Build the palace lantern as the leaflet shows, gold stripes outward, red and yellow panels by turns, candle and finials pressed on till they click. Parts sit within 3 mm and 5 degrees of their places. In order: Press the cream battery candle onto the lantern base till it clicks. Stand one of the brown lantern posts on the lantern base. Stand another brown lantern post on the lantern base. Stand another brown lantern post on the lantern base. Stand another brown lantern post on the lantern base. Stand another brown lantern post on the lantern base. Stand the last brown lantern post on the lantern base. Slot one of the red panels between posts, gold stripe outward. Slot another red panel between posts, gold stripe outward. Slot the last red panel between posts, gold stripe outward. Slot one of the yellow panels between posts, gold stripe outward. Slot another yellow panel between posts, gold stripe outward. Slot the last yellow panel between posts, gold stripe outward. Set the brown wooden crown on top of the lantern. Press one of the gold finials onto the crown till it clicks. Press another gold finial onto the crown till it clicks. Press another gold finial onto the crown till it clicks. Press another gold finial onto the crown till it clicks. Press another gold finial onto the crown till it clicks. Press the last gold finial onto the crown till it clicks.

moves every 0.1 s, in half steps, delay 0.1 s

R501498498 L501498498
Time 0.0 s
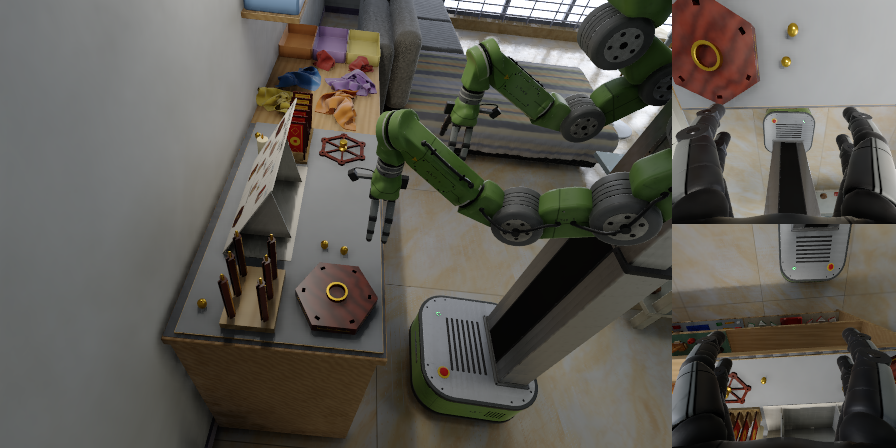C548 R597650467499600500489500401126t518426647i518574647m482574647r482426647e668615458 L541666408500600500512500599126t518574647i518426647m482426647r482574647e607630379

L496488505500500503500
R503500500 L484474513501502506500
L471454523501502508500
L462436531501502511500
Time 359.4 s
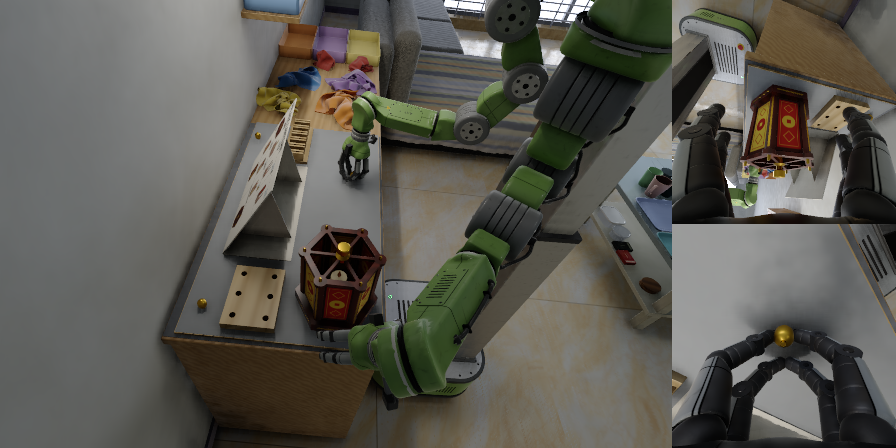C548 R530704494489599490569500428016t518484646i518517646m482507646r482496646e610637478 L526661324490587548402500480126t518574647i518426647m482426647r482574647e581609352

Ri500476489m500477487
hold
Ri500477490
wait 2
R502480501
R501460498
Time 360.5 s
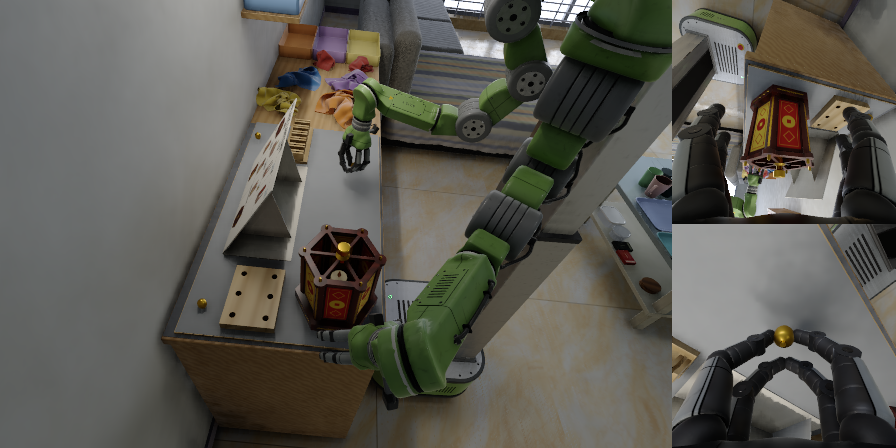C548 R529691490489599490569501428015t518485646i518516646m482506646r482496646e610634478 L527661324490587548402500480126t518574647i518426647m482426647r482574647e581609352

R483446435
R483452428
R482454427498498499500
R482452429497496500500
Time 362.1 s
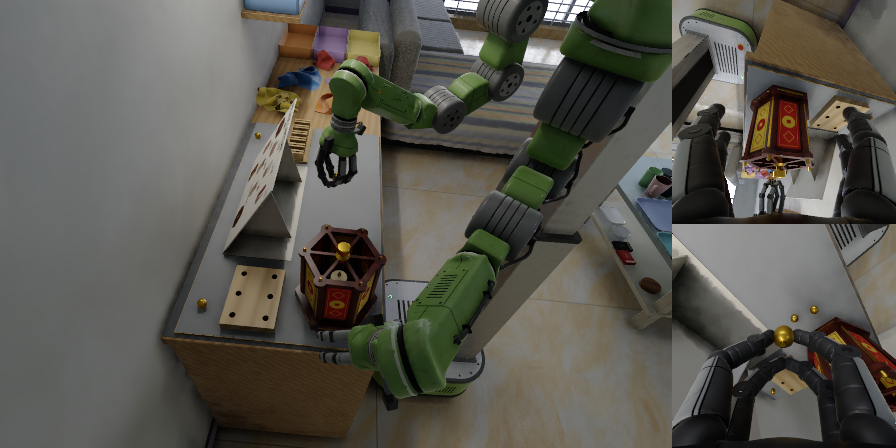C548 R510654427491599490576500435015t518485646i518516646m482506646r482496646e581621467 L526661323490587548402500480126t518574647i518426647m482426647r482574647e581609353

R473472422497496500500
R474474423497496500500
R476476424499496502500
R476480424
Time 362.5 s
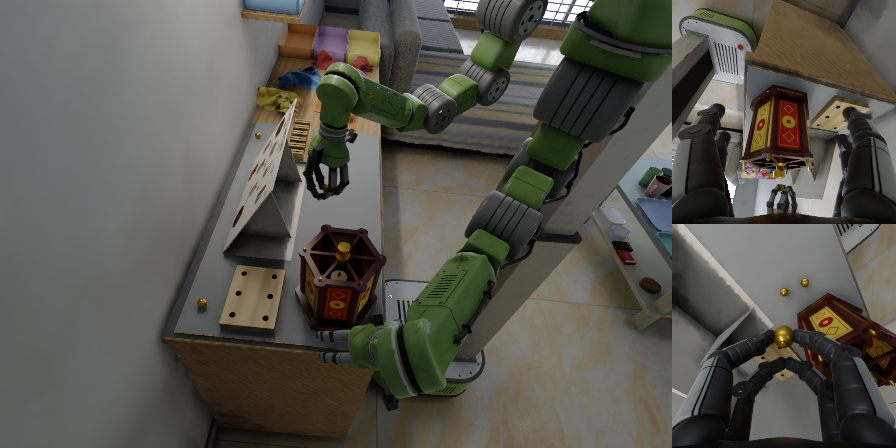C548 R504649410492599489578500437015t518485646i518516646m482506646r482496646e571616456 L526661323490587548402500480126t518574647i518426647m482426647r482574647e581609353

R477486423499498502500
R478492419
R480498415
R482502414
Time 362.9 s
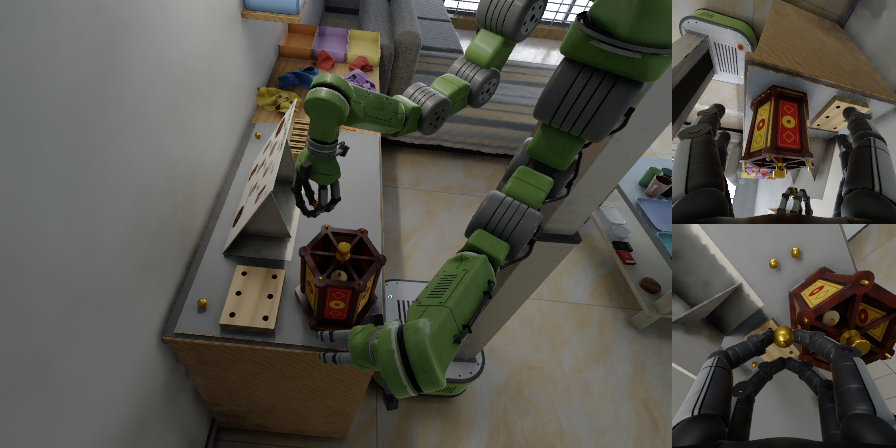C548 R499647392492599490578500438015t518485646i518516646m482506646r482496646e563610445 L526661323490587548402500480126t518574647i518426647m482426647r482574647e581609353

R482506414
R484512421
R488516442
R492518468
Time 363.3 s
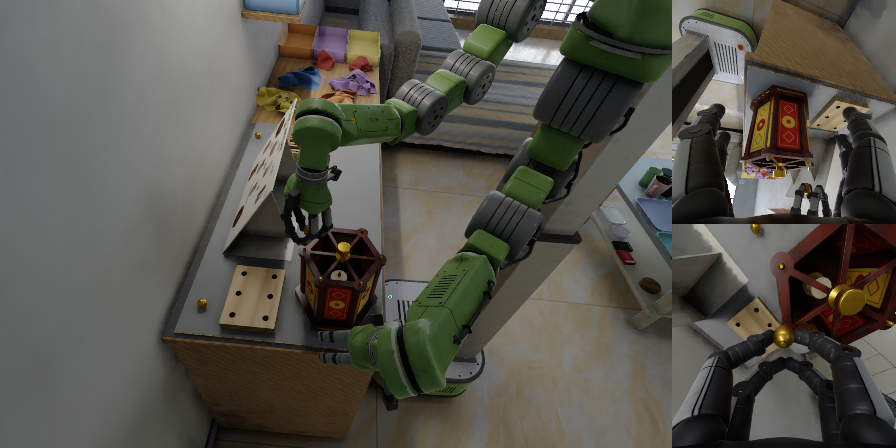C548 R495649374492599490578500438015t518485646i518516646m482506646r482496646e556602433 L526661323490587548402500480126t518574647i518426647m482426647r482574647e581609353

R496510489
R500504500
hold
hold
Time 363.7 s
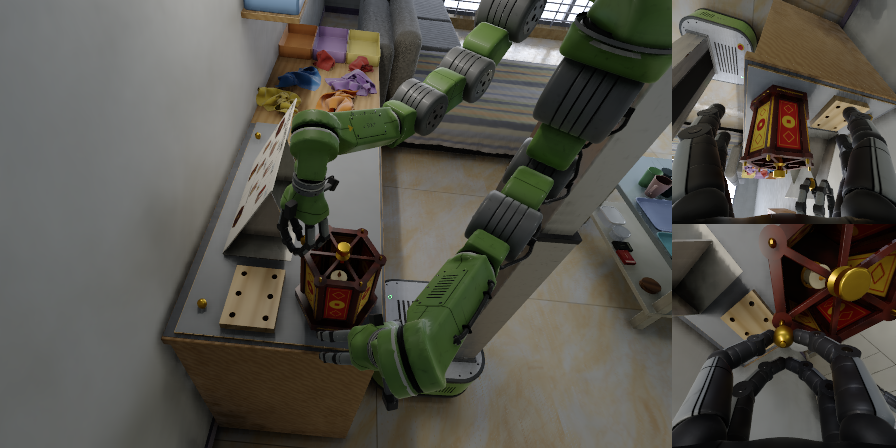C548 R494651371491599489578500438015t518485646i518516646m482506646r482496646e555600430 L526661324490587548402500480126t518574647i518426647m482426647r482574647e581609353

R502498504499500502500
hold
R502502504
R499506504
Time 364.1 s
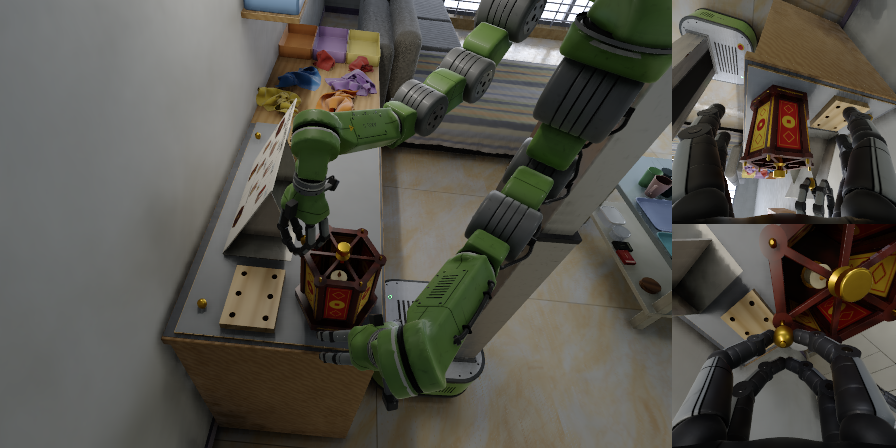C548 R494651371491599489578500438015t518485646i518516646m482506646r482496646e555601430 L526661323490587548402500480126t518574647i518426647m482426647r482574647e581609353

R499510504
R499510504
R501508506
R502504504
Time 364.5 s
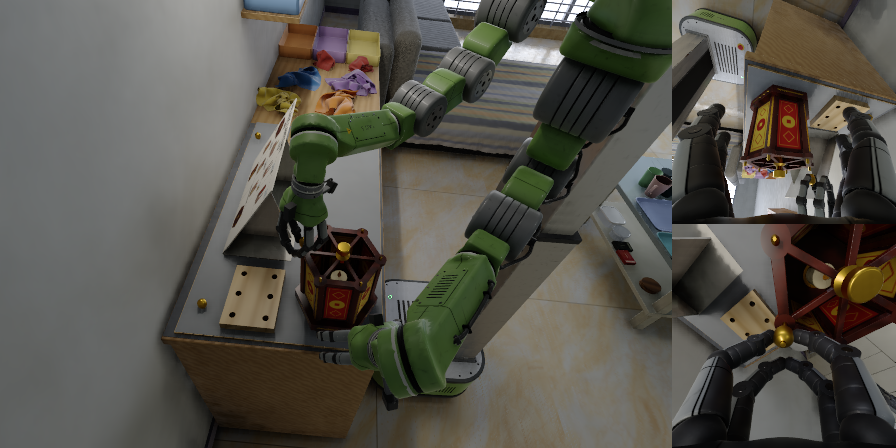C548 R493653371491599489578500438015t518485646i518516646m482506646r482496646e555601430 L526661323490587548402500480126t518574647i518426647m482426647r482574647e581609353

R503502502
hold
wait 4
R503496505
hold
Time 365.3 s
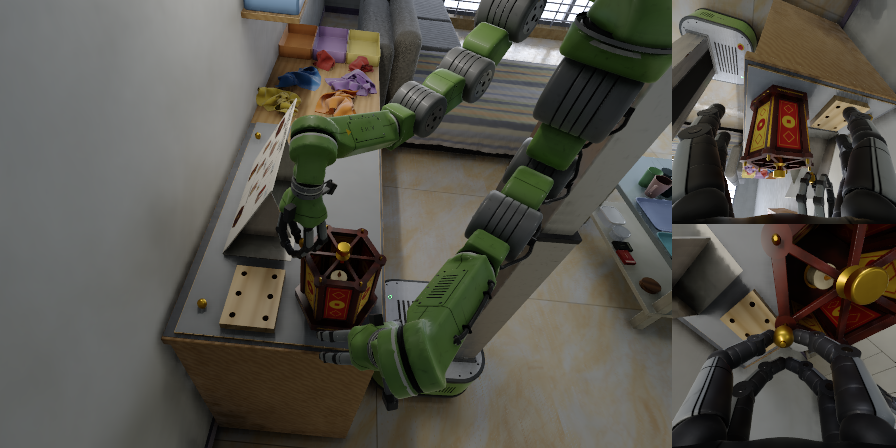C548 R493654371491599489578500438015t518485646i518516646m482506646r482496646e555602431 L526661323490587548402500480126t518574647i518426647m482426647r482574647e581609353

hold
R503498502
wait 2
R503500500
R504500498
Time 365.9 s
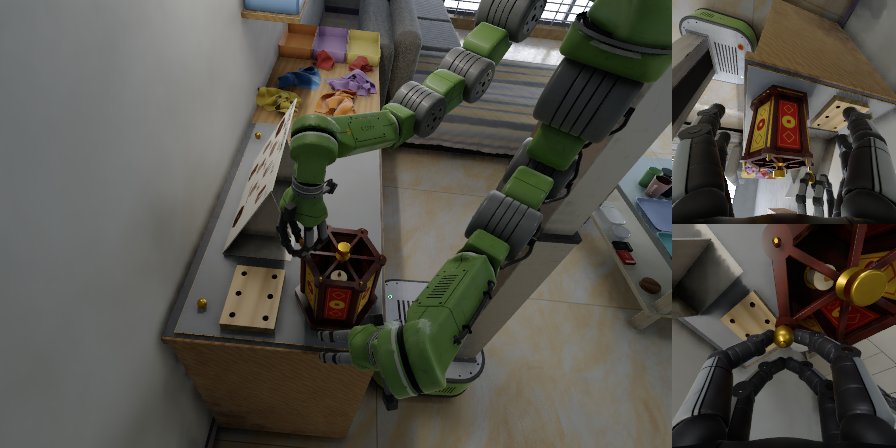C548 R493654372491599489578500438015t518485646i518516646m482506646r482496646e555602431 L526661323490587548402500480126t518574647i518426647m482426647r482574647e581609353

hold
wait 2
R503500502
R504500501
R504500501
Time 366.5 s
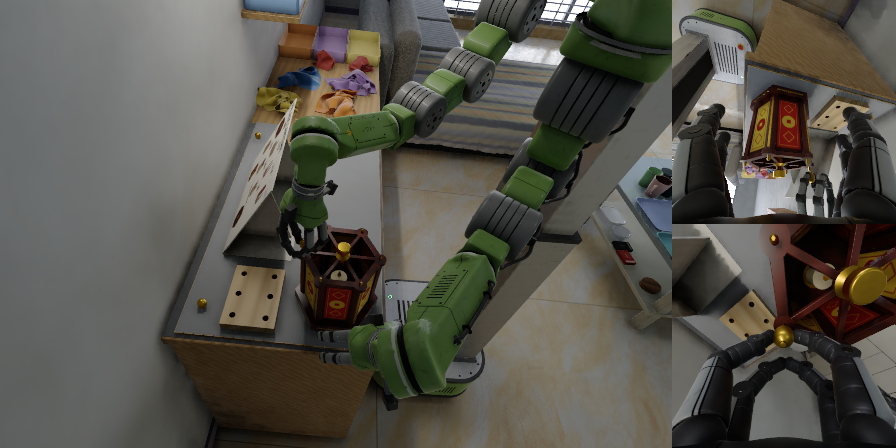C548 R494654371491599489578500438015t518485646i518516646m482506646r482496646e555602430 L526661323490587548402500480126t518574647i518426647m482426647r482574647e581609353

R503502502
R503504502
hold
R503502502
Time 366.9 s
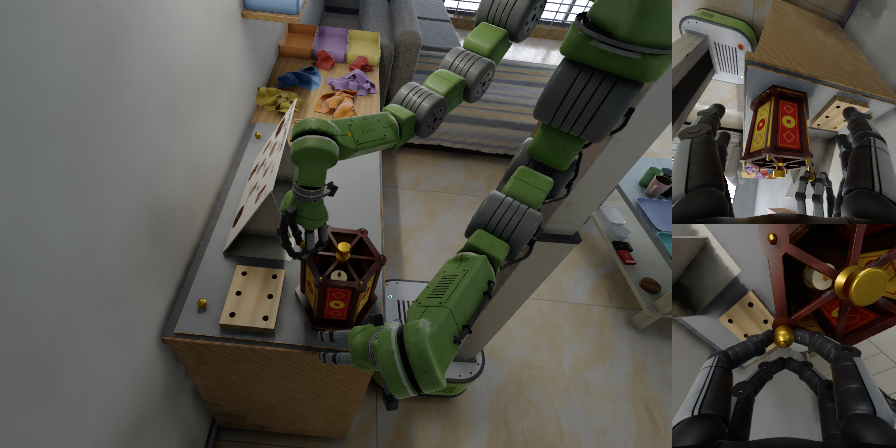C548 R494655371491599489578500438015t518485646i518516646m482506646r482496646e555602430 L526661323490587548402500480126t518574647i518426647m482426647r482574647e581609353

R502502504
R503504505
hold
R503504502
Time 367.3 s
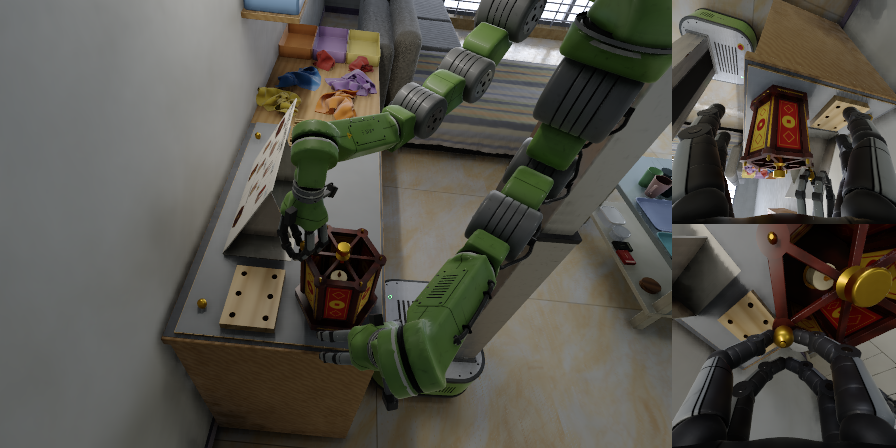C548 R494656371491599489578500438015t518485646i518516646m482506646r482496646e556603431 L526661323490587548402500480126t518574647i518426647m482426647r482574647e581609353

R502504501
hold
R503502502
R503504502
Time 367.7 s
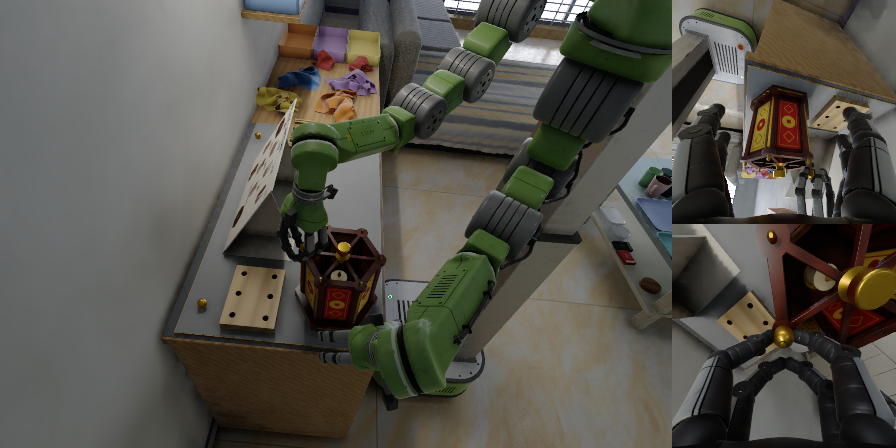C548 R494657371491599489578500438015t518485646i518516646m482506646r482496646e556603431 L526661323490587548402500480126t518574647i518426647m482426647r482574647e581609353

R503504502
R503504502
R503506502
R503508502
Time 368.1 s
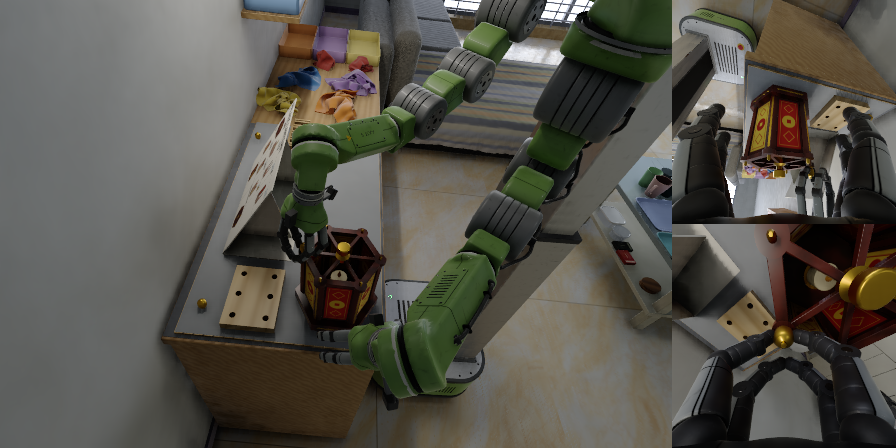C548 R494657371490599489578500438014t518485646i518516646m482506646r482496646e555603430 L526661323490587548402500480126t518574647i518426647m482426647r482574647e581609353

R503498502
hold
hold
hold
hold
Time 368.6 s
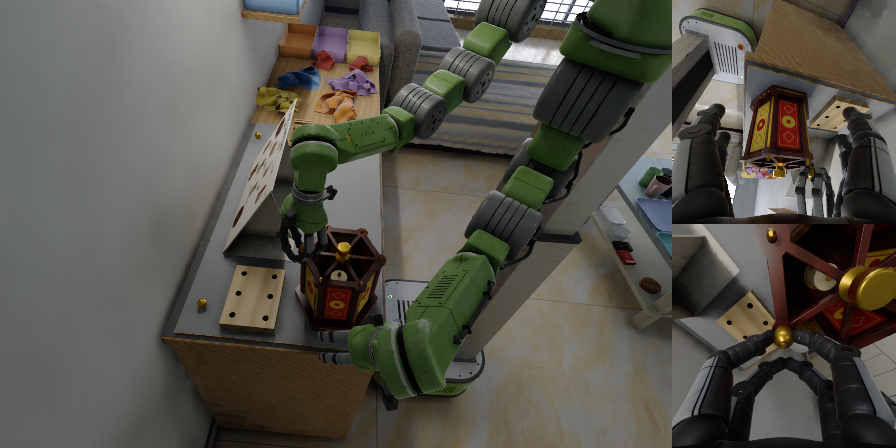C548 R494657371491599489578500438014t518485646i518516646m482506646r482496646e555603430 L526661323490587548402500480126t518574647i518426647m482426647r482574647e581609353

hold
Rt500514494i500481492m500481490r500520489
Rt500506498i500492497m500492496r500509496
Rt500499500i500500501m500501500r500499500
Rt500499500i500501500
Rt500498500i500501500m500501500r500498500
Rt500498500i500502500m500501500r500498500
Rt500496500i500504500m500504500r500496500
Rt500490500i500512500m500515500r500484500
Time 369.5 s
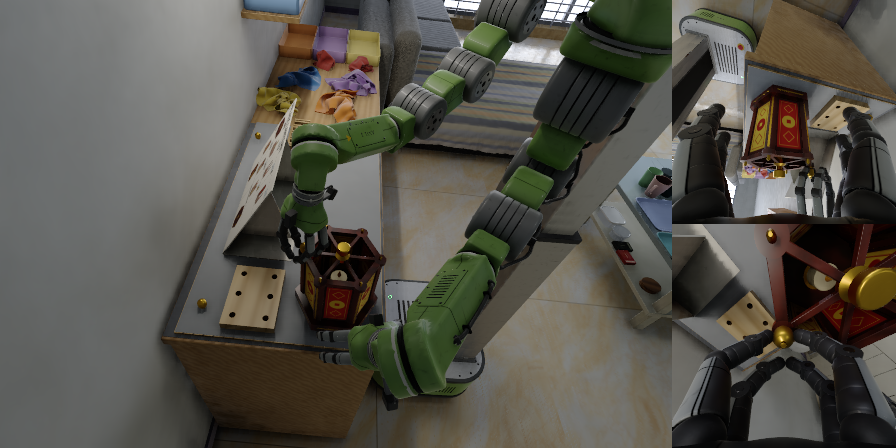C548 R494657371491599489578500438020t518482646i518518646m482509646r482493646e555603430 L526661323490587548402500480126t518574647i518426647m482426647r482574647e581609353

Ri500516500m500516500r500481500
R503498502t500495500i500515500m500513500
Ri500505500
Ri500498500
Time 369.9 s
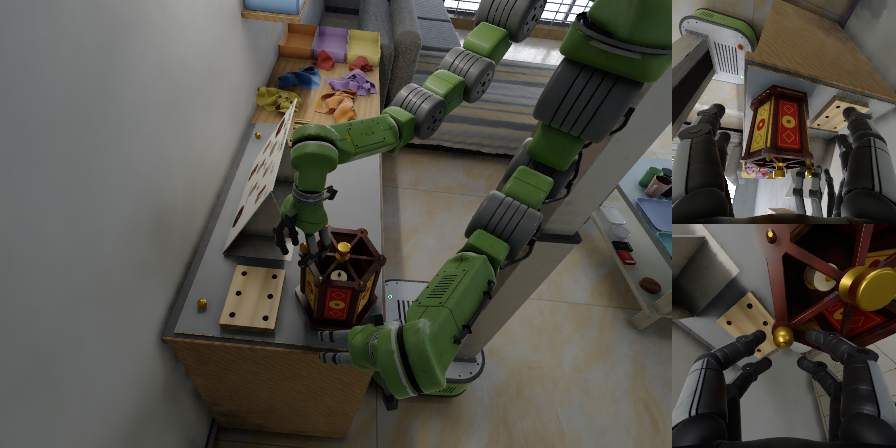C548 R494658371491599489578500438044t518473646i518533646m482524646r482476646e556603431 L526661323490587548402500480126t518574647i518426647m482426647r482574647e581609353

Ri500494500
R503492502i500494500
R503484502
R502476504
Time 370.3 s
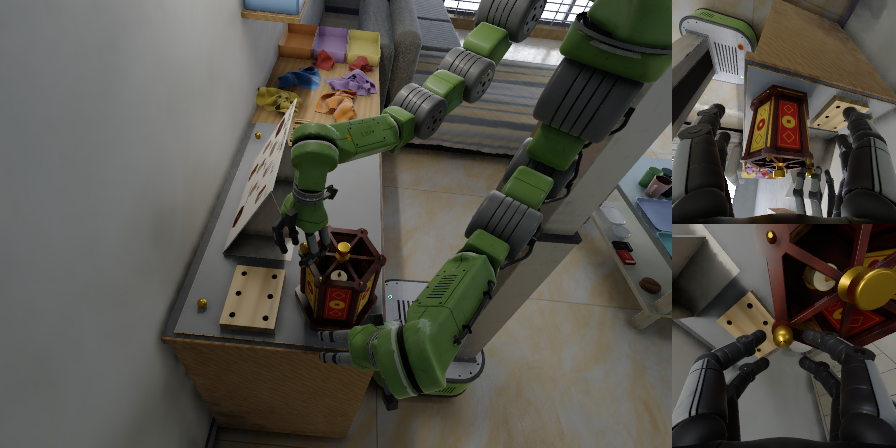C548 R494657371491599488578500438039t518473646i518528646m482526646r482474646e556603431 L526661323490587548402500480126t518574647i518426647m482426647r482574647e581609353

R501470506
R502468504
R503470502
R503482502
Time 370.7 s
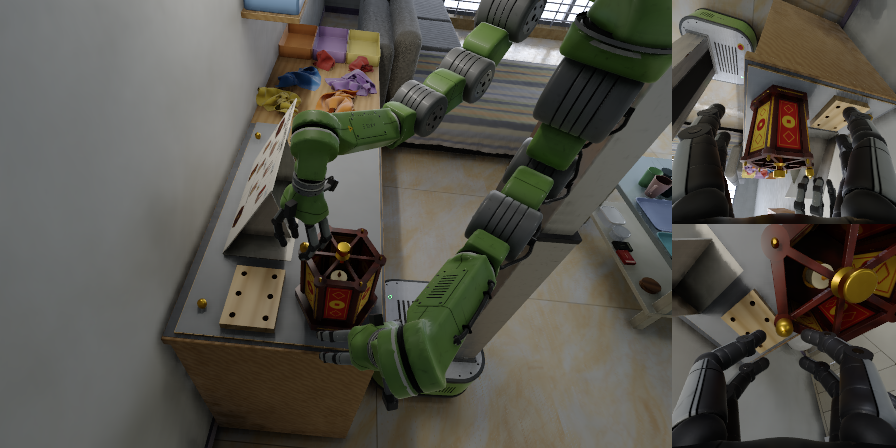C548 R494651371491599488578500438038t518473646i518527646m482526646r482474646e555601430 L526661323490587548402500480126t518574647i518426647m482426647r482574647e581609353

R503492502
hold
R503498502
hold
R508492516
R513484536
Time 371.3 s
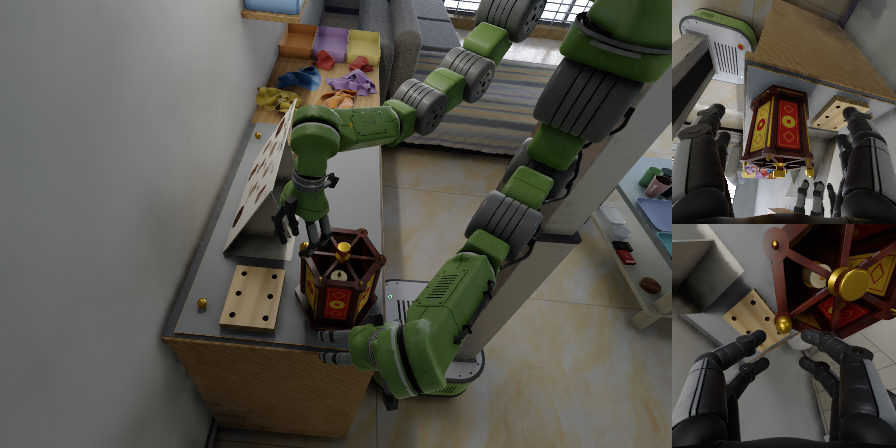C548 R494649371491599489578500438038t518473646i518527646m482526646r482474646e555600430 L526661323490587548402500480126t518574647i518426647m482426647r482574647e581609353

R517484559
R522490579500502500500
R522498591500504500500
R519502595501504498500
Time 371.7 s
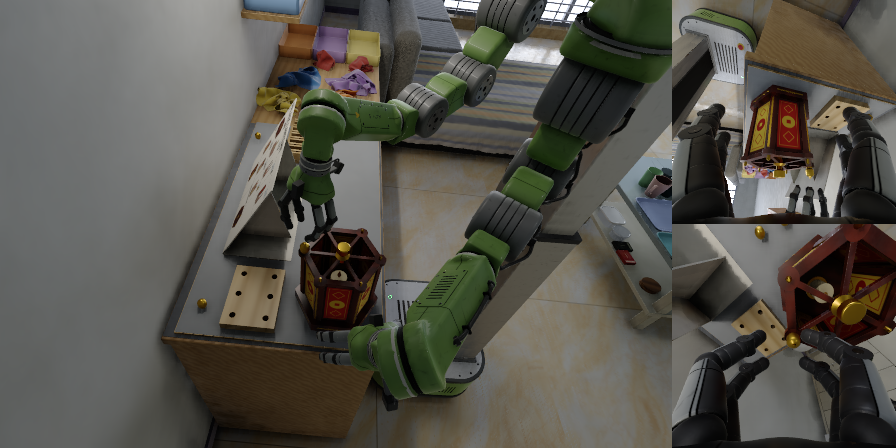C548 R497647382490599488578500438038t518473646i518527646m482526646r482474646e559607438 L526661323490587549402500480126t518574647i518426647m482426647r482574647e581609353

R518508593501504498500
R517512591501504498500
R518518586501506498500
R521524583500506500500
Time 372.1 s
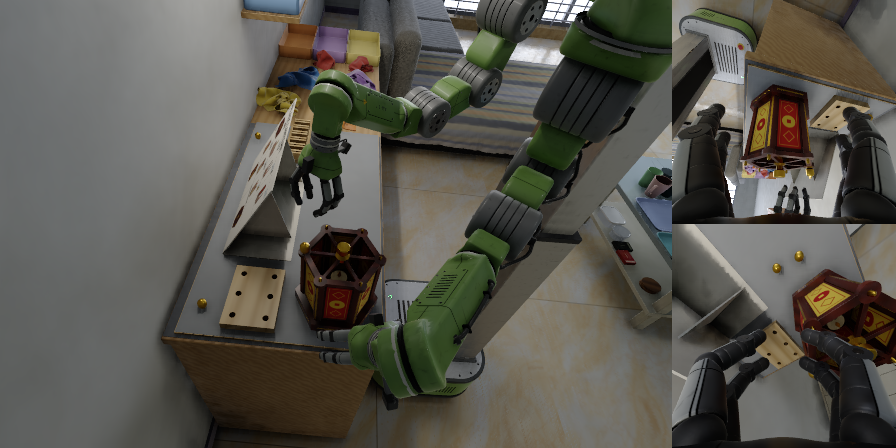C548 R500648402490599488576500435038t518473646i518527646m482526646r482474646e566615450 L526661324490587549402500480126t518574647i518426647m482426647r482574647e581609353

R521542567500506500500
R519564551500506500500
R518580529500508500500
R517588514500508500500
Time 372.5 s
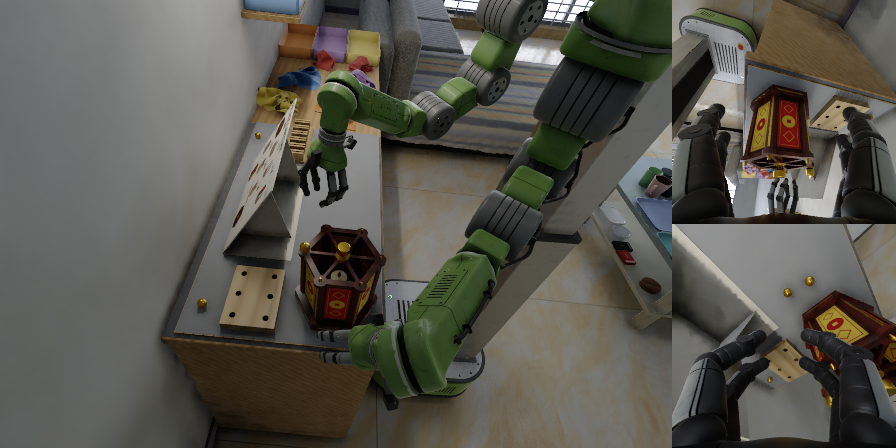C548 R504657415489599487573500432038t518473646i518527646m482526646r482474646e573623459 L527661324490587548402500480126t518574647i518426647m482426647r482574647e581609353

R513590503499506502500
R508588499499504502500
R507586495
R508584493499502502500
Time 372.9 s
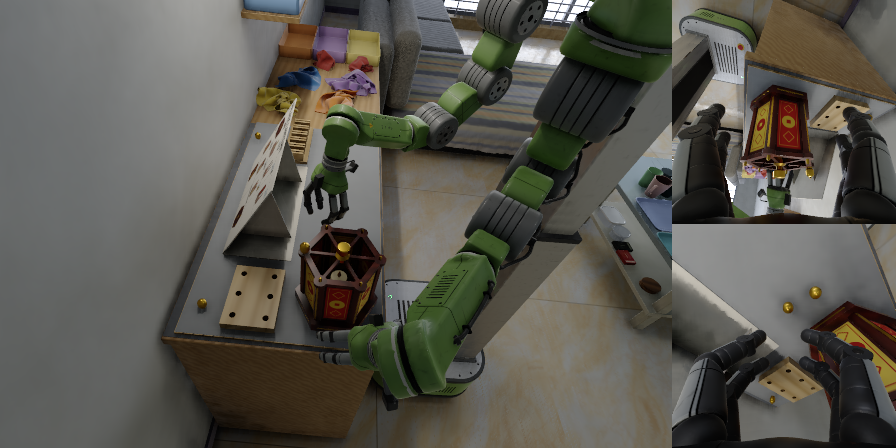C548 R506676417488598488570499429038t518473646i518527646m482526646r482474646e578632462 L526661323490587548402500480126t518574647i518426647m482426647r482574647e581609353

R506570492
R504552495
R504528498
hold
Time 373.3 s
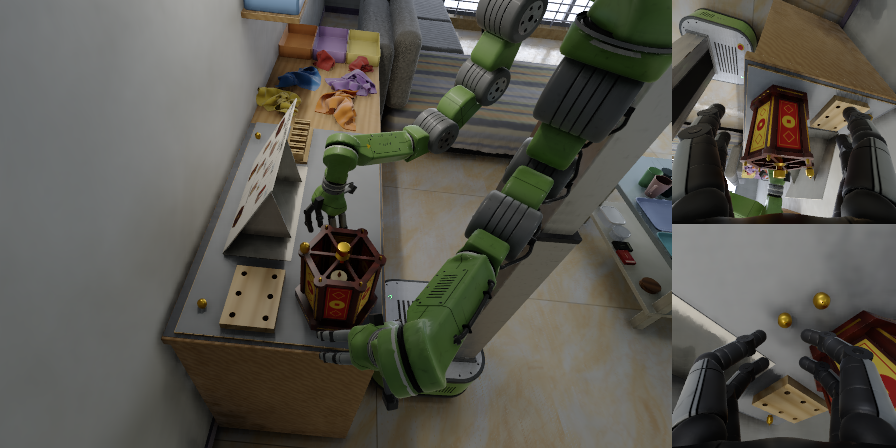C548 R507692415488598488569499428038t518473646i518527646m482526646r482474646e580635463 L526661323490587548402500480126t518574647i518426647m482426647r482574647e581609353

R502500501
hold
hold
R502504501
R500512500
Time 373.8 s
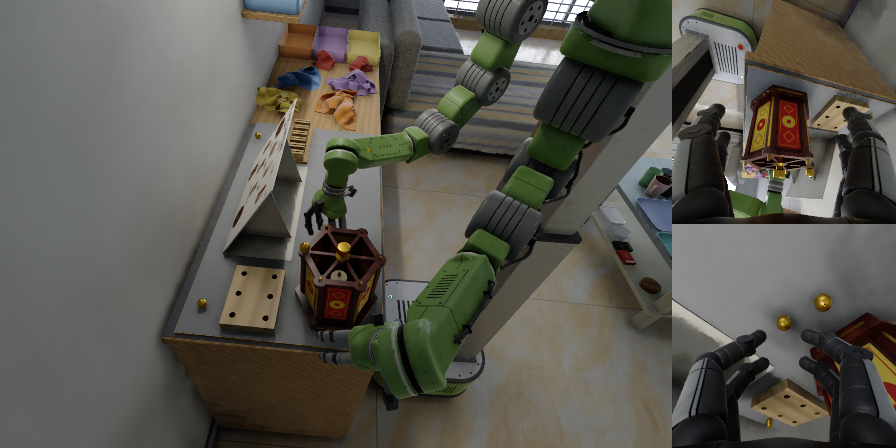C548 R507693415487598487569500428038t518473646i518527646m482526646r482474646e580636463 L526661323490587548402500480126t518574647i518426647m482426647r482574647e581609353

R500520497
R500526497
R500528500
R499526502
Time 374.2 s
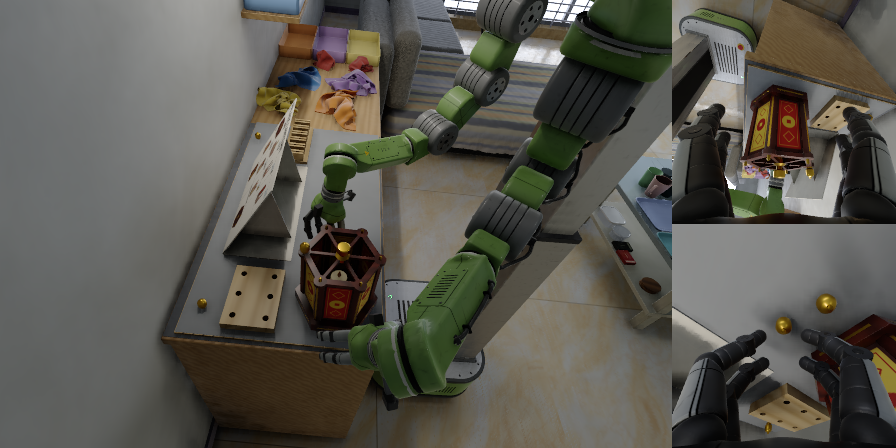C548 R507697414488598487569499428038t518473646i518527646m482526646r482474646e580636462 L526661323490587548402500480126t518574647i518426647m482426647r482574647e581609353

R500522500
R501518498
R501514498
R501510498
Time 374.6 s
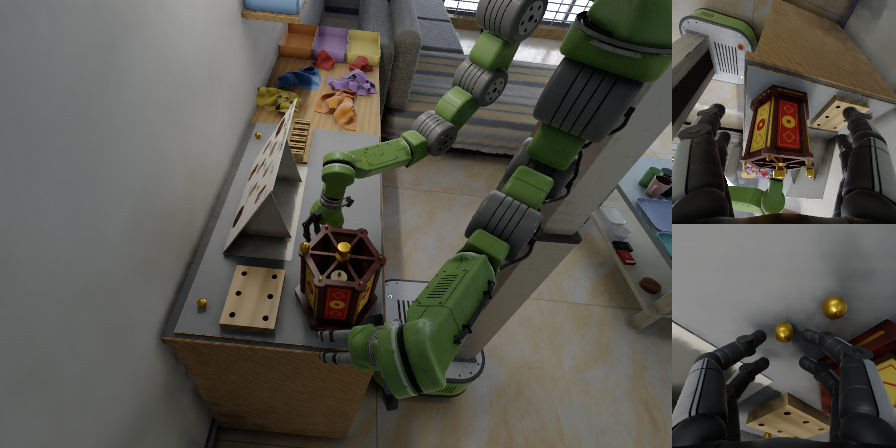C548 R507703414488598487569499428038t518473646i518527646m482526646r482474646e579637462 L526661323490587548402500480126t518574647i518426647m482426647r482574647e581609353

hold
hold
hold
Rt500504500i500497500m500496500r500504500
Ri500496500r500505500
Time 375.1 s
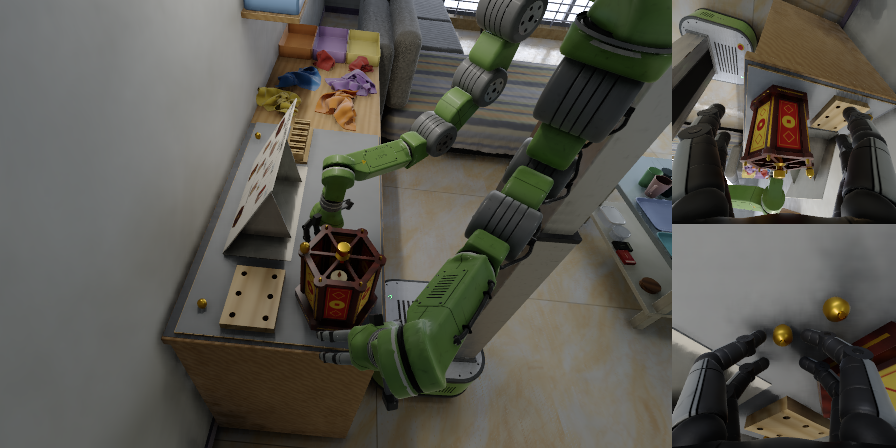C548 R507704413487598487569500428038t518473646i518527646m482526646r482474646e579637462 L526661323490587548402500480126t518574647i518426647m482426647r482574647e581609353

R503498502t500504500
Rt500504500i500496500m500496500r500505500
Rt500504500i500496500m500496500r500505500
Rt500504500r500505500
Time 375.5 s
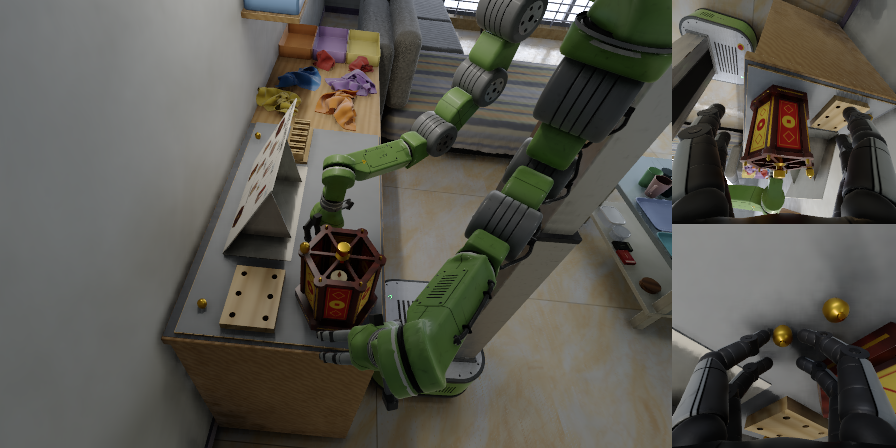C548 R507704413487598487569500428029t518478646i518523646m482522646r482479646e579637462 L526661323490587548402500480126t518574647i518426647m482426647r482574647e581609353

Rt500504500i500496500m500496500r500505500
Rt500504500i500496500m500496500r500505500
Rt500504500r500505500
Rt500499500i500501500m500496500r500505500
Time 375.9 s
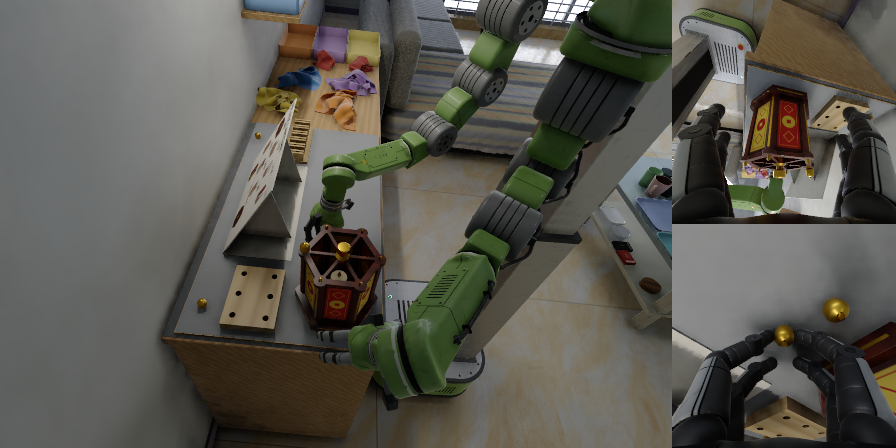C548 R507704413487598487569500428020t518483646i518519646m482517646r482485647e579637462 L526661323490587548402500480126t518574647i518426647m482426647r482574647e581609353

Rt500499500m500496500r500505500
Ri500501500r500505500
Rm500496500r500505500
Rm500496500r500505500
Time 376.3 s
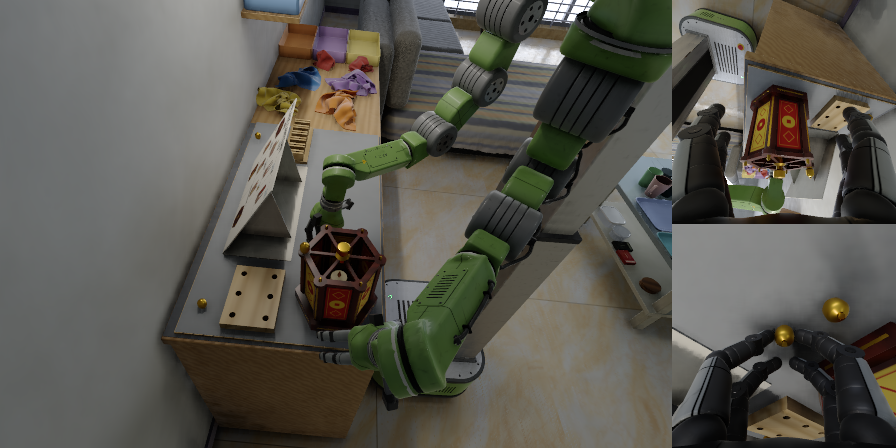C548 R507704413487598487569500428021t518482647i518519646m482513646r482490647e579637462 L526661323490587548402500480126t518574647i518426647m482426647r482574647e581609353

Rm500496500r500504500
Rm500496500r500503500
Rm500496500
Rm500495500
Rt500504499i500495499m500495498r500506497
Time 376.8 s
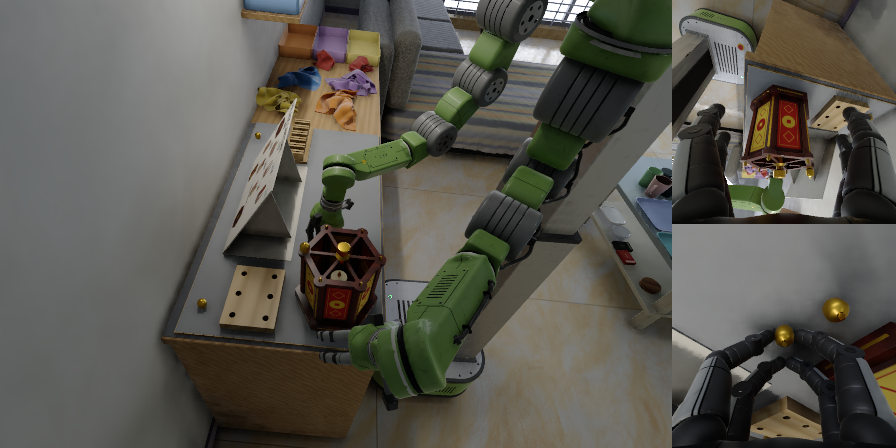C548 R507704413487598487569500428021t518482647i518520646m482508647r482494647e579637462 L526661323490587548402500480126t518574647i518426647m482426647r482574647e581609353

Rt500511496i500486495m500487493r500516492
Rt500502500i500500501m500497499r500502499
Rt500505498i500492497m500490496r500510495
Rt500511495i500483493m500481491r500518490
Rt500516493i500475489m500475486r500525485
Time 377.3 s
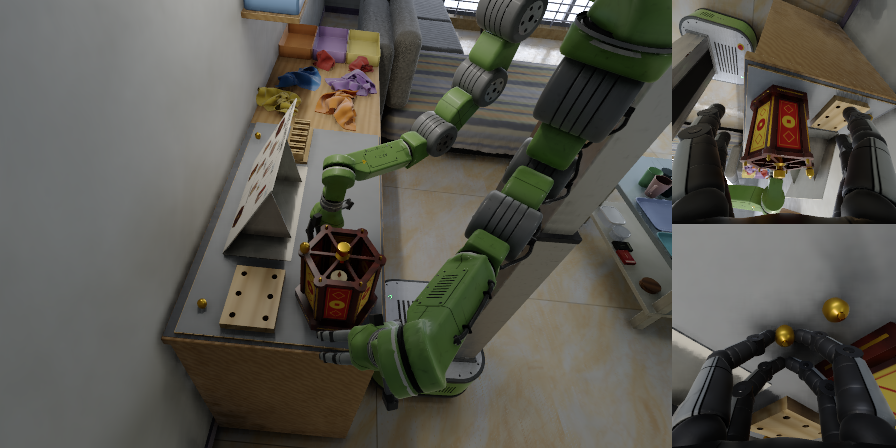C548 R507704413487598487569500428017t518485646i518518646m482507647r482495647e579637462 L526661323490587548402500480126t518574647i518426647m482426647r482574647e581609353

Ri500477490
Rm500476486
R502496501
R502482504
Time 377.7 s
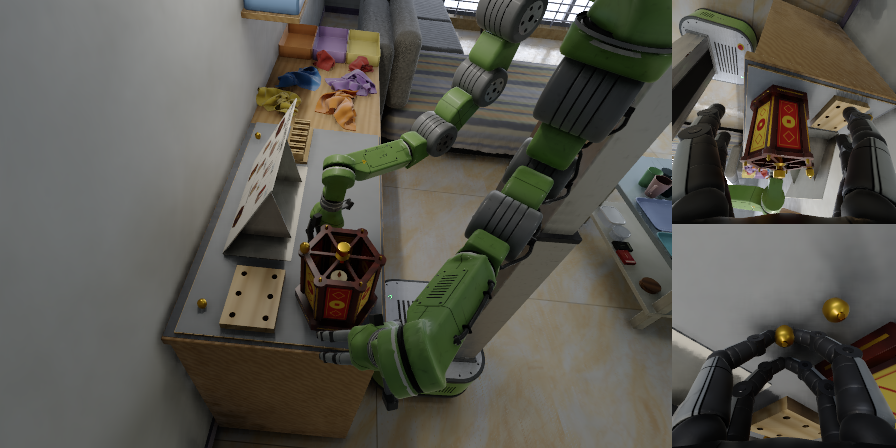C548 R507704413487598487569500428016t518485646i518517646m482506646r482496646e579637462 L526661323490587548402500480126t518574647i518426647m482426647r482574647e581609353

R502462507
R505438509
R508420512
R507410511
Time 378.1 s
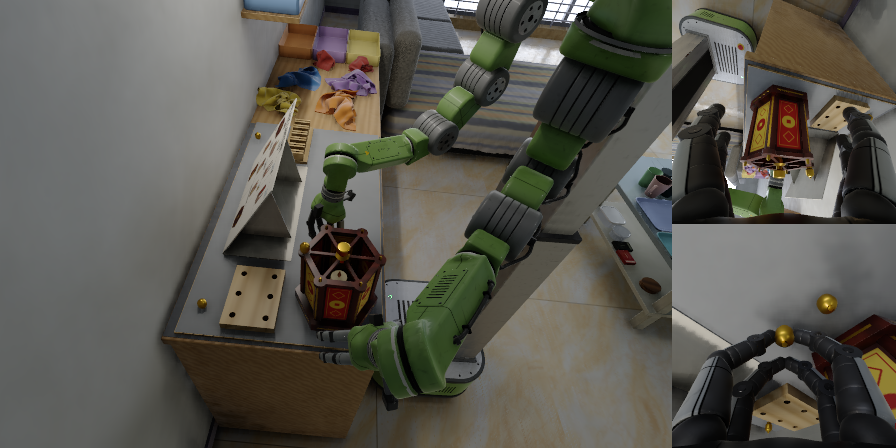C548 R507694415487598487569500428016t518485646i518517646m482506646r482496646e580636463 L526661323490587548402500480126t518574647i518426647m482426647r482574647e581609353

R504410511
R504412511
R507410511
R508412509
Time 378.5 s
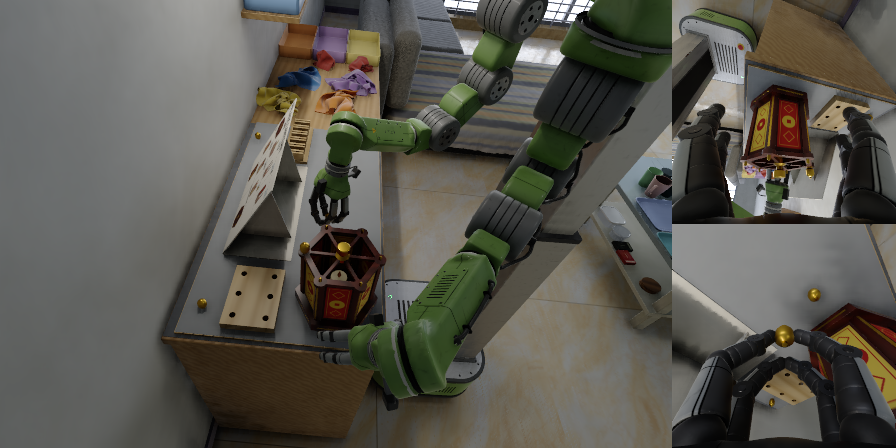C548 R508675416487598487569500428016t518485646i518517646m482506646r482496646e580633463 L526661323490587548402500480126t518574647i518426647m482426647r482574647e581609353

R508414509
R511414506
R514414501501498498500
R526424483501494498500
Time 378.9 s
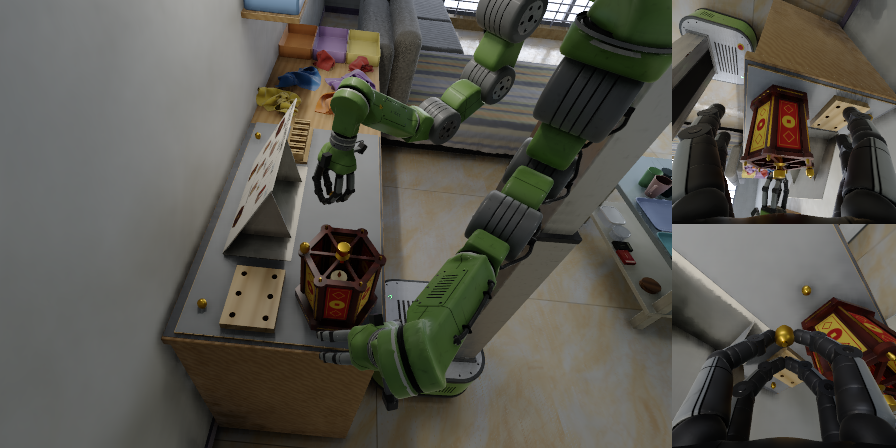C548 R510657418487598487570500428015t518485646i518517646m482506646r482496646e579627462 L526661323490587548402500480126t518574647i518426647m482426647r482574647e581609353

R538438461501492498500
R546460445501490498500
R551478436501488498500e511476476 Le498502499
R548490431500486500500
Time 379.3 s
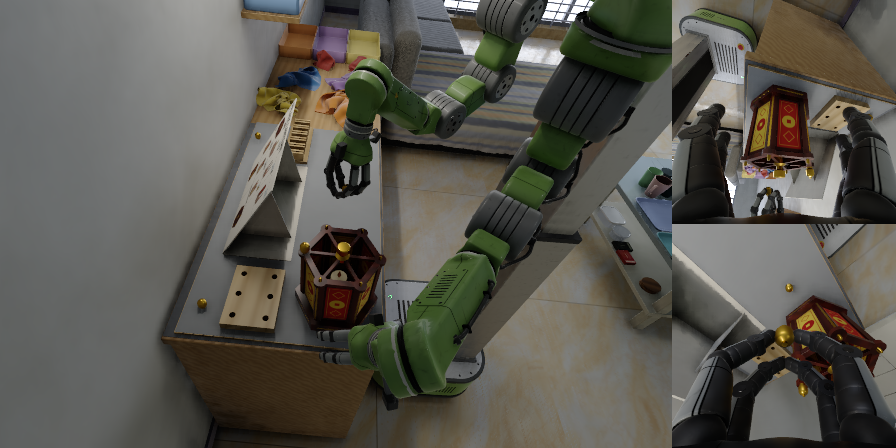C548 R518646408488598487574500433015t518485646i518517646m482506646r482496646e579620458 L526661323490587548402500480126t518574647i518426647m482426647r482574647e581609353

R546494426500486500500
R543500424498490499500
R541500423498492499500
R538502423
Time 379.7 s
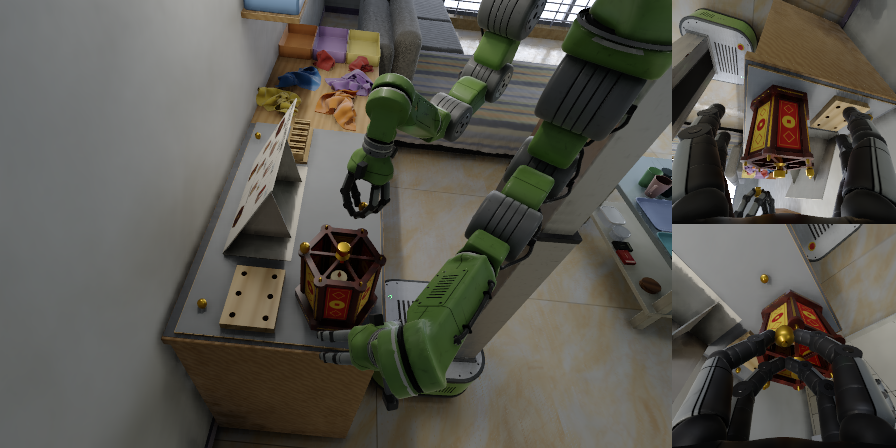C548 R527645392489598486579500439015t518485646i518517646m482506646r482496646e580618452 L526661323490587548402500480126t518574647i518426647m482426647r482574647e581609353

R535502421499496502500
R532506421
R530510424
R521516445
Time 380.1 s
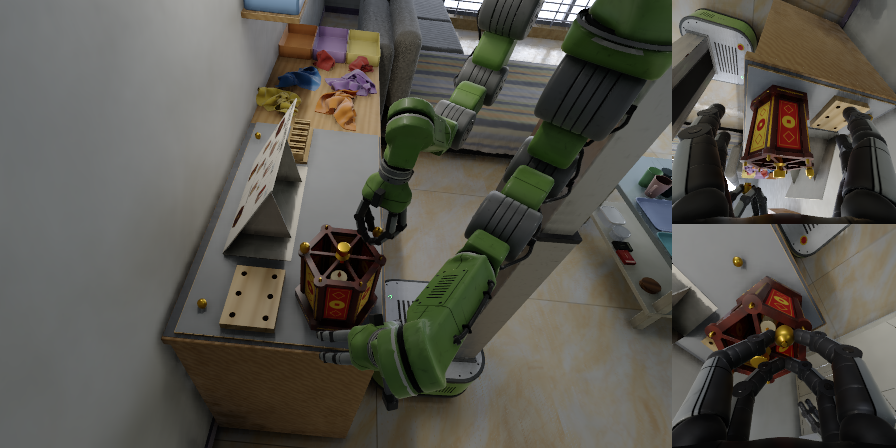C548 R534647375490599487581501441015t518485646i518517646m482506646r482496646e580617442 L526661323490587548402500480126t518574647i518426647m482426647r482574647e581609353

R513522467
R508516486
hold
hold
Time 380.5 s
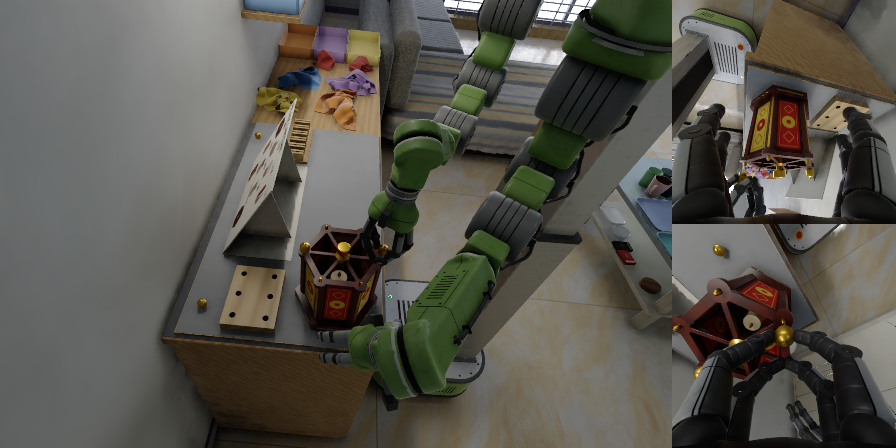C548 R536650368490599486581500441015t518485646i518517646m482506646r482496646e580618436 L526661323490587548402500480126t518574647i518426647m482426647r482574647e581609353

hold
R500502503
R500508503
R502508504
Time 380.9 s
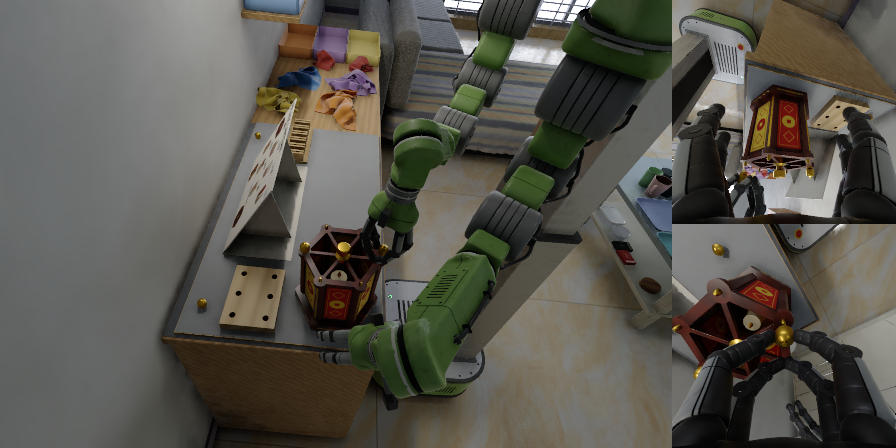C548 R536651368489598486581500441015t518485646i518517646m482506646r482496646e580618437 L526661323490587548402500480126t518574647i518426647m482426647r482574647e581609353

R501508506
R501506506
R502504504
hold
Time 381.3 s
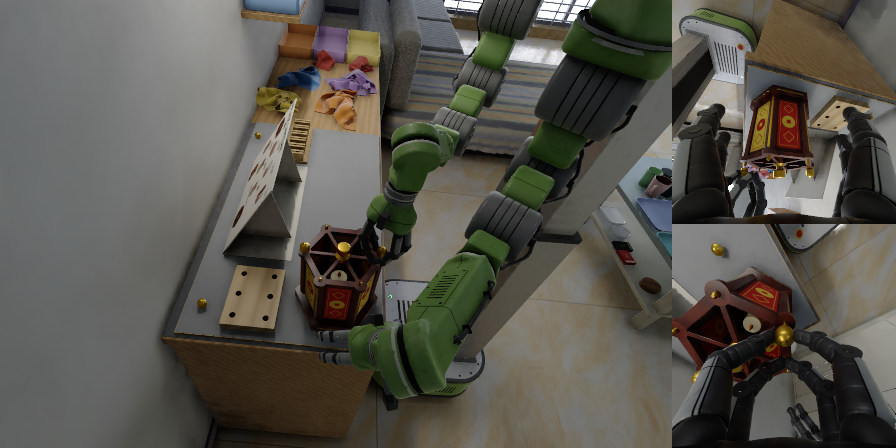C548 R536653368489598486581500441015t518485646i518517646m482506646r482496646e581619437 L526661323490587548402500480126t518574647i518426647m482426647r482574647e581609353

hold
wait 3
R503500502
R505502504
R505504504
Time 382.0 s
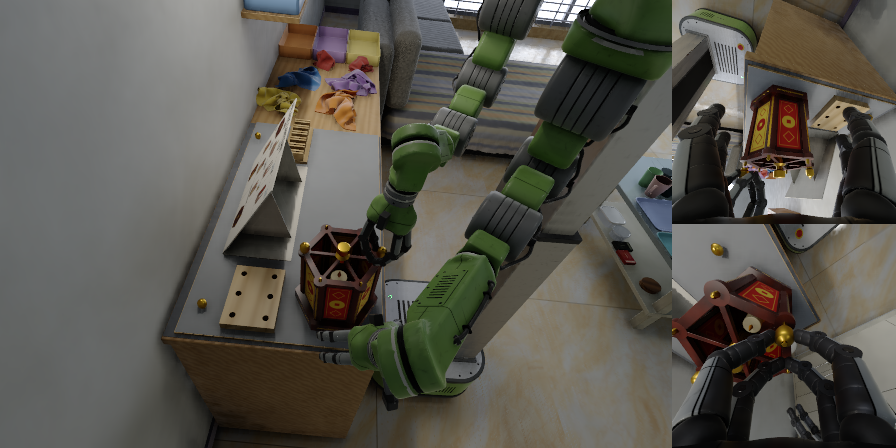C548 R536653368489598486581500441015t518485646i518517646m482506646r482496646e581619437 L526661323490587548402500480126t518574647i518426647m482426647r482574647e581609353

R503504502
R502504501
R502502501
R503502502
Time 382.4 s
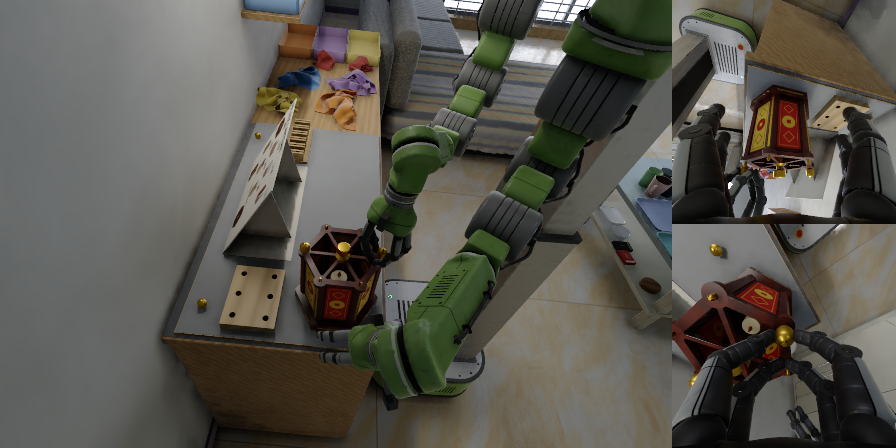C548 R536654368489598486581500441015t518485646i518517646m482506646r482496646e581620438 L526661323490587548402500480126t518574647i518426647m482426647r482574647e581609353

R503502502
R503504502
R500504503
hold
